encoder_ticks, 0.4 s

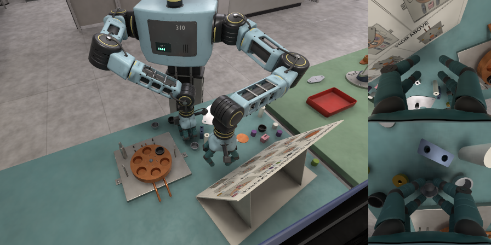R joints 96 -8 -118 90 96 -62 63, 346 96 872, 0 -1 -100, 85 53 0, 12, tips 19 -15 130, 19 13 130, -19 13 130, -19 -14 130. L joints 74 50 -76 95 -100 92 -34, 503 241 960, 0 0 -100, 21 -98 0, 35, tips 19 25 131, 19 -26 131, -19 -26 131, -19 25 131. Torso joints 735. Base. Camera 911 220 1555, -67 -16 -72, -20 98 -3
3136,1957,706,3071,3142,1344,2763,12,19,-15,130,19,13,130,-19,13,130,-19,-14,130,2892,2619,1179,3132,910,3096,1656,35,19,25,131,19,-26,131,-19,-26,131,-19,25,131,735,0,0,2048

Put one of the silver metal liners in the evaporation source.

3165,1975,736,3090,3163,1317,2756,0,19,-11,128,19,5,126,-19,5,126,-19,-4,126,2892,2619,1179,3132,910,3096,1656,35,19,25,131,19,-26,131,-19,-26,130,-19,25,131,735,0,0,2048
